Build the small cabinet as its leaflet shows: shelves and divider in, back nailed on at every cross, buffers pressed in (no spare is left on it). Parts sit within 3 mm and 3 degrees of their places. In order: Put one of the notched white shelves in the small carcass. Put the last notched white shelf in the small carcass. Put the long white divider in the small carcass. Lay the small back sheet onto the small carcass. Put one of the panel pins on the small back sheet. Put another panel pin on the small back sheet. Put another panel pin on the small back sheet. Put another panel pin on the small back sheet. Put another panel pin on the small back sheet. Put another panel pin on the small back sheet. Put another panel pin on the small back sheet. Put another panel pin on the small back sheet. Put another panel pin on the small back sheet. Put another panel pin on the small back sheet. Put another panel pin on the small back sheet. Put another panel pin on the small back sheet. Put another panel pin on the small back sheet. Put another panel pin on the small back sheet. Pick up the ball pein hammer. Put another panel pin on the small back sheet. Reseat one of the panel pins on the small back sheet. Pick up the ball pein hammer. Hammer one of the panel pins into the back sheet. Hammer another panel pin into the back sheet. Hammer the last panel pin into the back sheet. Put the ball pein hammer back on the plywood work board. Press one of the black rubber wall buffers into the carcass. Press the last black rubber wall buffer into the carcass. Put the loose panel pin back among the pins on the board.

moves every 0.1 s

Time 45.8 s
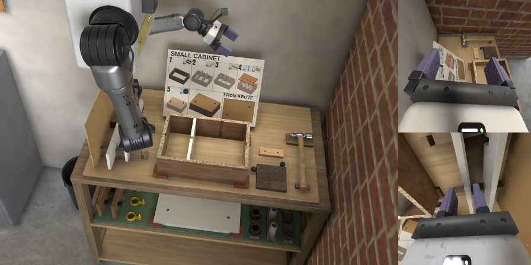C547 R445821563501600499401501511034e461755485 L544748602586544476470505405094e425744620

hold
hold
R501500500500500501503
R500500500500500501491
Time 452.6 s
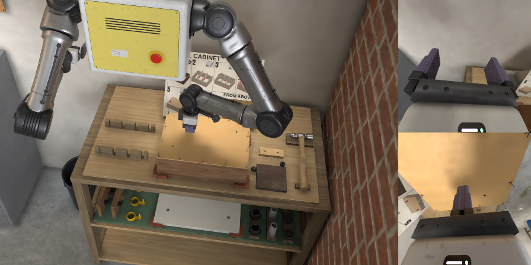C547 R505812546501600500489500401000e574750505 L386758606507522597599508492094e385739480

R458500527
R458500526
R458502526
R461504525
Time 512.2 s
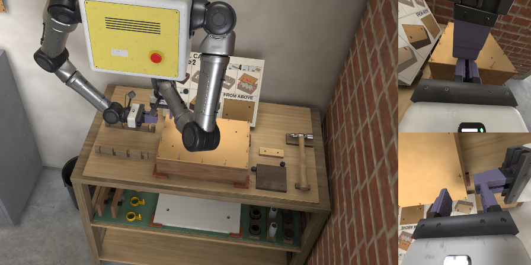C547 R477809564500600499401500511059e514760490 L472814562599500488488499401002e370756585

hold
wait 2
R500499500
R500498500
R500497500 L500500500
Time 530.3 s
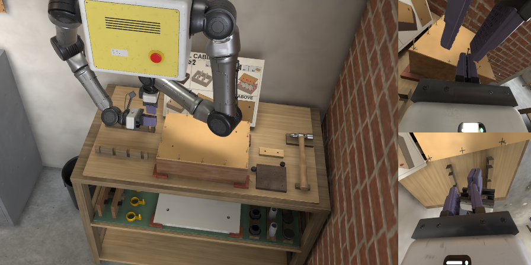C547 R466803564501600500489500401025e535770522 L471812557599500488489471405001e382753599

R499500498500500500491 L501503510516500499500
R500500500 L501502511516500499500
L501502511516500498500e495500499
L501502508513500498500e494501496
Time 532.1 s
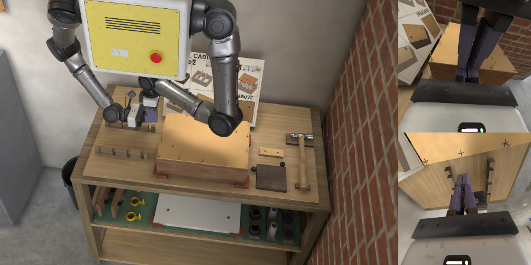C547 R466808563501600500489500401008e536770521 L472814563599500488488499401001e379753598

hold
R500500500500500500492
R500500500
hold
hold
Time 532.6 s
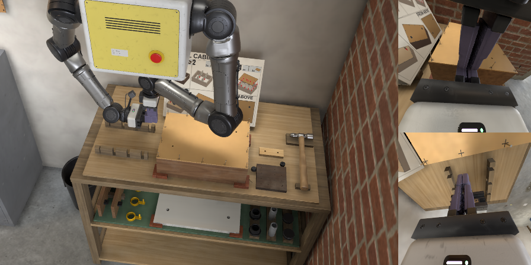C547 R466808564501600500489500401003e536770521 L472814562599500488488499401001e379753598

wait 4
L500500500500500500514
L500500500500500500512
hold
hold
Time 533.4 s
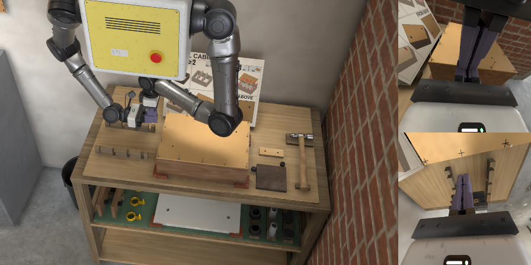C547 R466808563501600500490500401002e536770522 L472814562599500488488499401007e379753598

hold
hold
L499501500
L496502501
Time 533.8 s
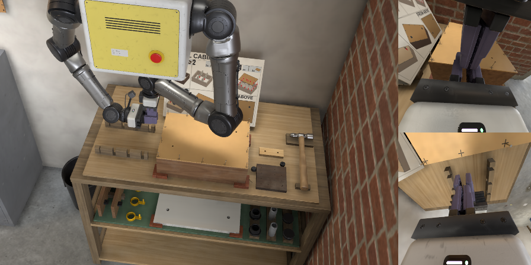C547 R466808563501600500489500401002e536770521 L472814563599500488488499401013e379753598

L489502501
L480502502
L470502503
L462502504
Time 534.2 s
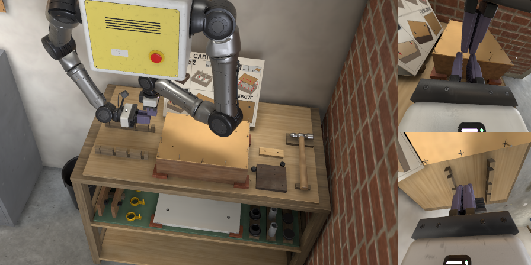C547 R466808563501600500489500401002e536770521 L462815564599500488488499401013e375751598

L462501504
L468500504
L479500502e486494497
hold
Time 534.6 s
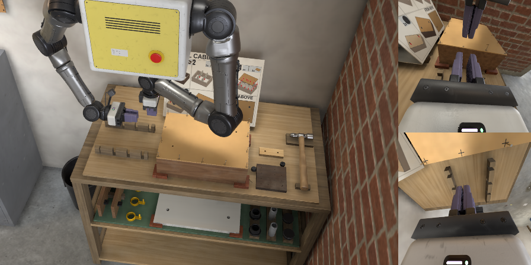C547 R466808564501600500489500401002e536770521 L451815565599500488488499401013e367747598

hold
L501500500
hold
hold
R493500502
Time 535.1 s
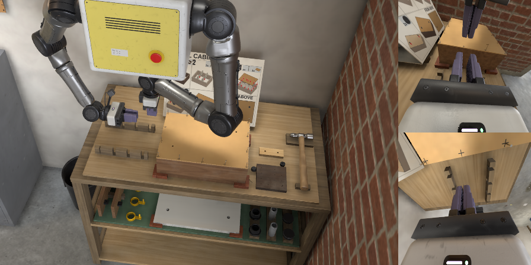C547 R466808563501600500489500401002e536769521 L451815565599500488488499401013e367747597

R484501505
R474502508
R469502510
R467502511
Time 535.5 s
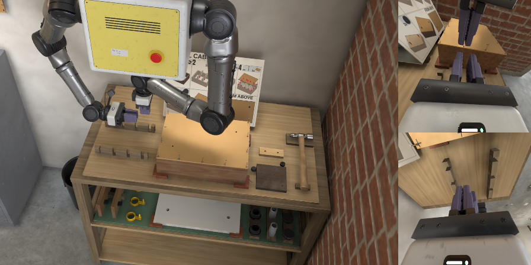C547 R457809566501600500489500401002e527771525 L451815565599500488488499401013e367747597

R467501511
R467501511
R467502510
R466502511
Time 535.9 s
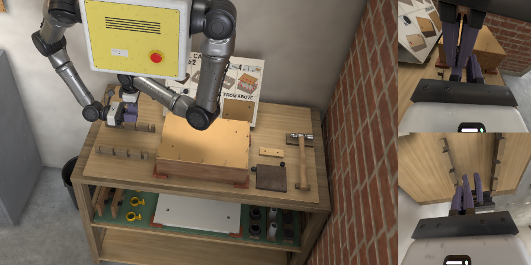C547 R444810571502600499489499401002e515771531 L450815565599500488488499401013e366747597

R465501511
R466502511
R463501512e469495519 L509498497501501501500
R468500510 L516497495
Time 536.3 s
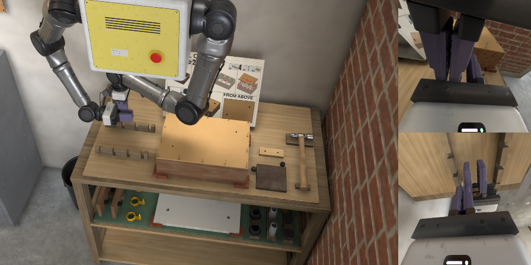C547 R434811574503600499491499400002e505770536 L445816567599497489489497401013e365747597

R501500500500500500500 L501500500500500500500
R503500499 L503501499
hold
R497500501500500500500
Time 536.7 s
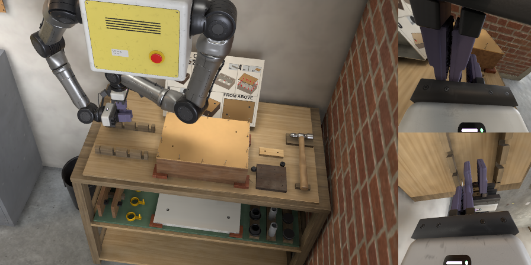C547 R434811574503600499491499400002e505770537 L445816567599494490490496401013e365748596

hold
hold
R505496500
R510489500 L501500500
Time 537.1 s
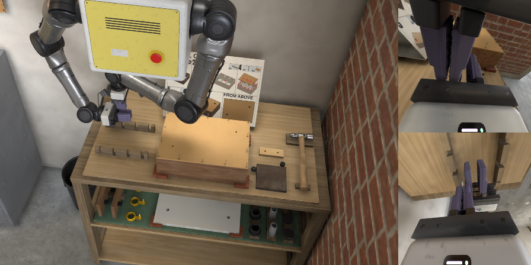C547 R434811574503600499491499400002e505770537 L444816567599495489489497401013e365747596

R521487499
R533491496500501500500
R539497493501502501500 L500500500500500500500
R539502490 L500500500
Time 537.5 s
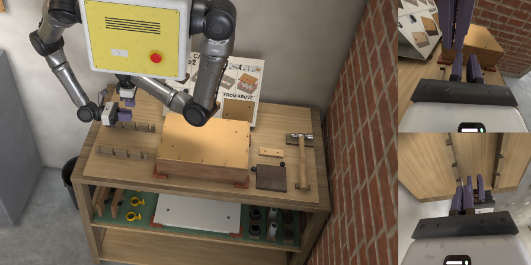C547 R445807573502600499490500401002e515771534 L445816567599496489489497401013e365747597

R537507486500501500500
R535511484
R534513483
R534514483
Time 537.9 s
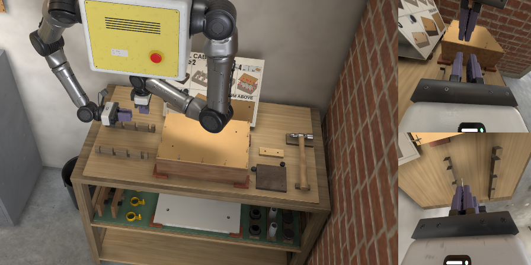C547 R458810568502600499489500401002e530771526 L444816567599496489489497401013e365747596

R527520487
R516529493
R507531498
R503524499
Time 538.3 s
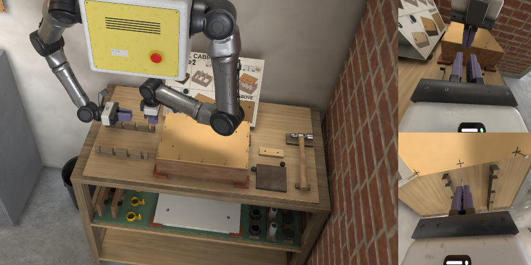C547 R467821563502600499489500401002e538770523 L445816567599496489489497401013e365747596

R502514499
hold
hold
hold
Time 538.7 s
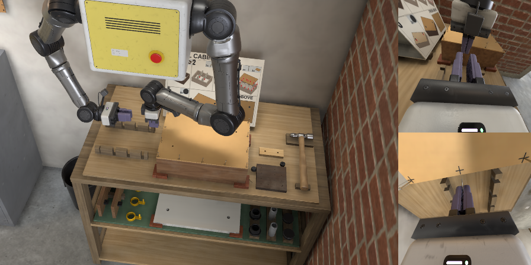C547 R468824563502600499489500401002e538770523 L444816567599496489489497401013e365747596

hold
R500501500
R501502500
R502504500
R504503500
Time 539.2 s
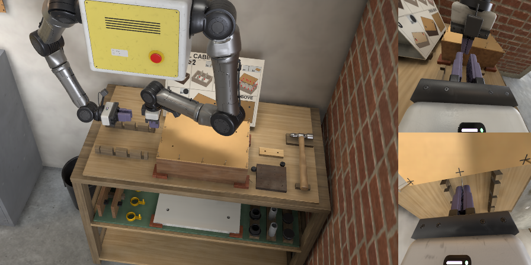C547 R468825563502600499489500401002e538770523 L444816567599496489489497401013e365747596

R504502499
R504499499
R504497499
R505495500
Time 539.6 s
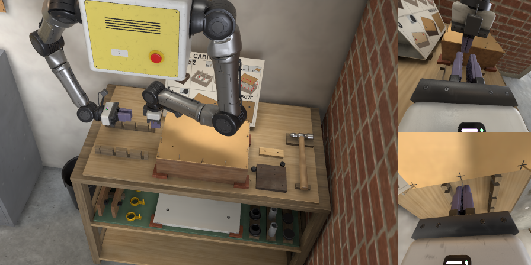C547 R470825563502600499489500401002e540769522 L444816567599496489489497401013e365747596

R505496500
R504496500
R504497499
R505497499
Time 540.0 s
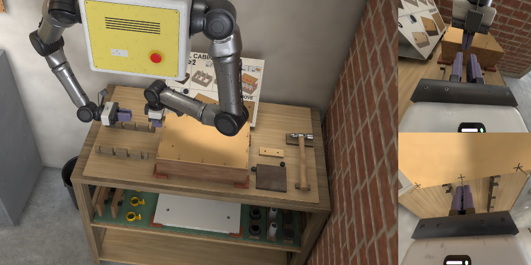C547 R471823562502600499489500401002e541769522 L444816567599496489489497401013e365747596

R505498500
R505499500
R505500500
hold
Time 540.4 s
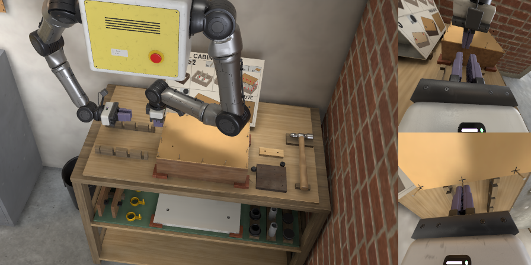C547 R473823562502600499489500401002e543768522 L444816567599496489489497401013e365747596

hold
hold
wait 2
R503500500
R504500500
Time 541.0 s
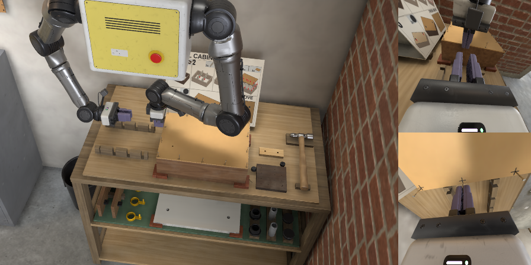C547 R473823562502600499489500401002e543768522 L444816567599496489489497401013e365747596

R505500500
R504500500
R503500500
hold
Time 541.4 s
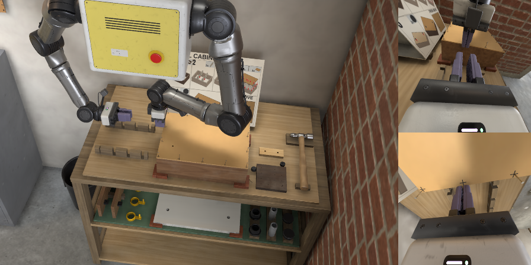C547 R474823562502600499489500401002e544768521 L444816567599496489489497401013e365747596

hold
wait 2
R502500500
R503500500
hold
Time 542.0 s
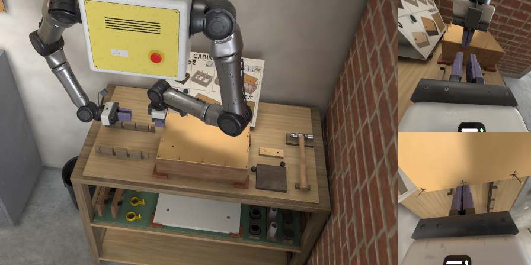C547 R474823562502600499489500401002e545768521 L444816567599496489489497401013e365747596

hold
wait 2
R500500500
R499499500
R498496500
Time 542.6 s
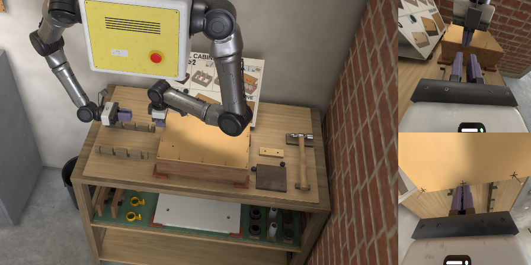C547 R475823562502600499489500401002e545768521 L444816567599496489489497401013e365747596

R498492500
R499490500
R501489500
R503491500
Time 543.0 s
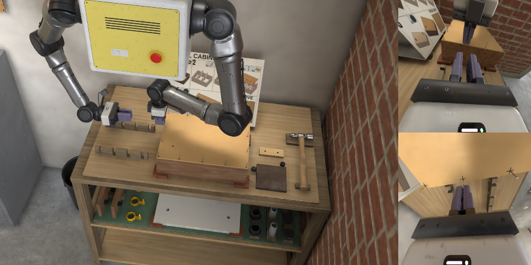C547 R474819562502600500489500401002e545768521 L444816567599496489489497401013e365747596

R505494500
R505498499
R504499499
hold
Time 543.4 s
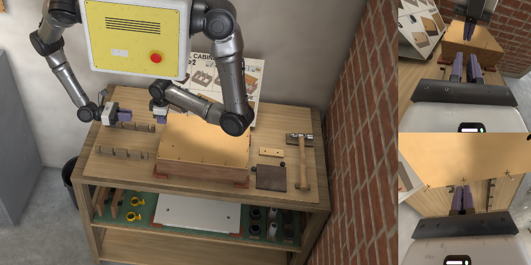C547 R476817562502600499489500401002e546767521 L445816567599496489489497401013e365747596

R500500500
hold
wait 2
R501504500
R501507500
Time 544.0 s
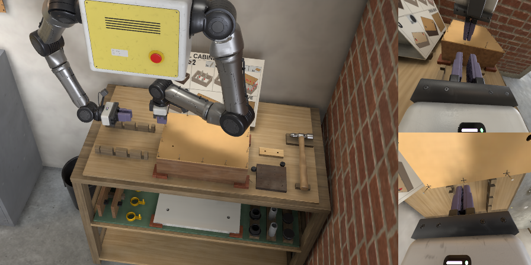C547 R476818562502600499489500401002e546767521 L444816567599496489489497401013e365747596

R501507499
R500504500
R500502500
hold
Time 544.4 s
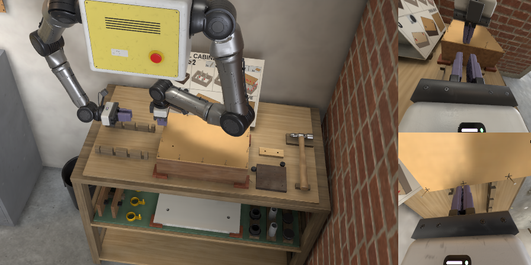C547 R476820562502600499489500401002e546767521 L444816567599496489489497401013e365747596

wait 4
R500501500
hold
R501502500
R501502500
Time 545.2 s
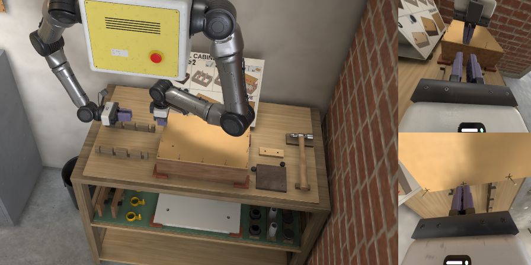C547 R477820562502600499489500401002e547767521 L444816567599496489489497401013e365747596

R501502500
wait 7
R500503499
hold
R500504499
R500505499
R500507498
R500508498
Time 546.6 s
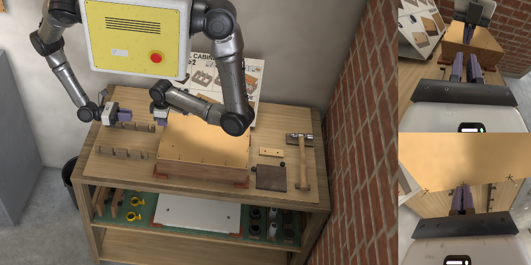C547 R476821562502600500489500401002e546767521 L445816567599496489489497401013e365747596

hold
hold
hold
R501506499
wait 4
R502506500
hold
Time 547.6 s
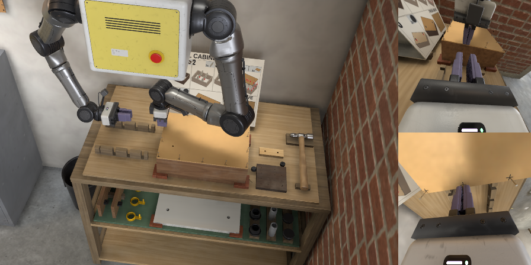C547 R476821562502600500489500401002e546767521 L444816567599496489489497401013e365747596

hold
R502506499
R502507499
hold
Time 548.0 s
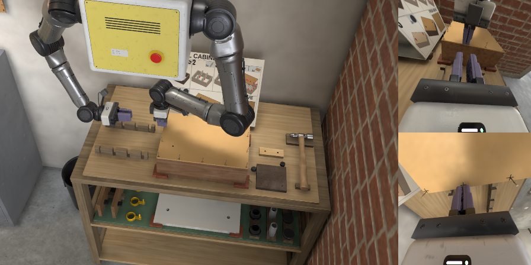C547 R476821562502600500489500401002e546767521 L444816567599496489489497401013e365747596

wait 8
R501507499
hold
hold
R501508498
hold
hold
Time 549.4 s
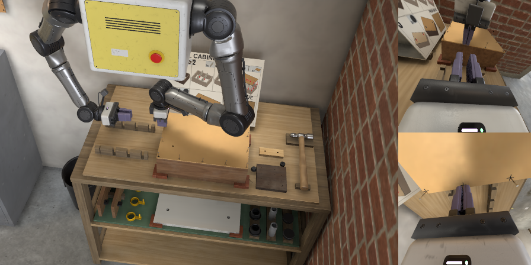C547 R476821562502600500489500401002e546767521 L445816567599496489489497401013e365747596

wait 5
R501506499
R501505499
R501503500
R501502500
hold
hold
hold
hold
R501502500500500500514
R501502500500500500510
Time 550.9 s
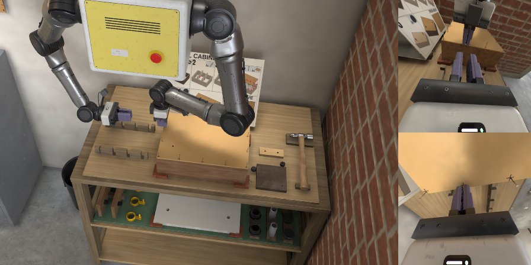C547 R476821562502600499489500401002e546767521 L444816567599496489489497401013e365747597

hold
hold
hold
hold
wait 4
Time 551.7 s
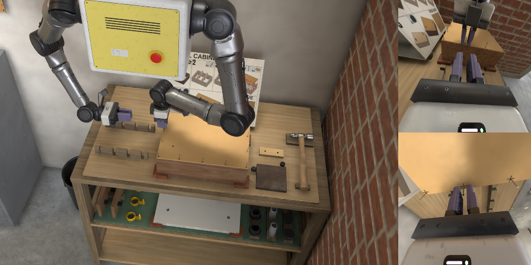C547 R477822562502600499489500401012e547767521 L444816567599496489489497401013e365747597

R499489500
R502478499
R513470498
R527471497500501500500
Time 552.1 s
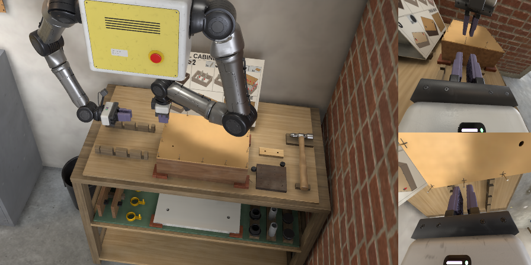C547 R480813561502600500489500401012e549767520 L444816567599496489489497401013e365747597

R540480498500506500500
R547491499500511500500
R550498500500514499500
R550499500500515499500
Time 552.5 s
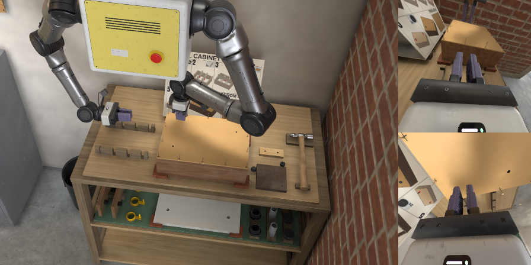C547 R496809561502600500476500403012e563760515 L445816567599496489489497401013e365747596

R550500500500516500500
R550500499500516500500
R550500499500516500500
R549500500500516500504e530471486
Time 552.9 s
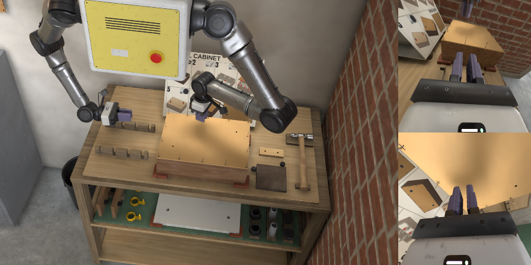C547 R519809560501600499453500412012e578749509 L444816567599496489489497401013e365747597

R549500500500516499500
R549500499500515499509
R550499499501515500500
R551499500501516500504
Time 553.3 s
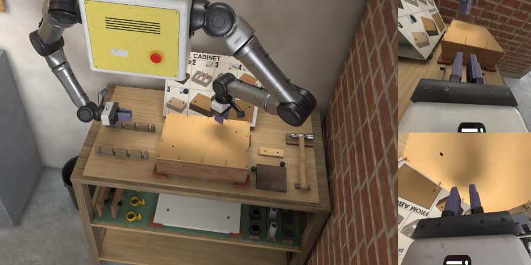C547 R539808560501600499434500424025e590736505 L444816567599496489489497401013e365747597

R551499499500516500500
R550500499500515500504
R550499500500515500500
R550499500500516499504
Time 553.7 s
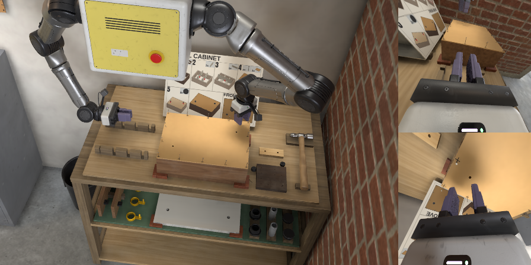C547 R557808560501600499421500439029e601720505 L444816567599496489489497401013e365747597

R550499500500516499500
R549500500500516500505
R549500500500515500500
R549500500500515500504e511474506
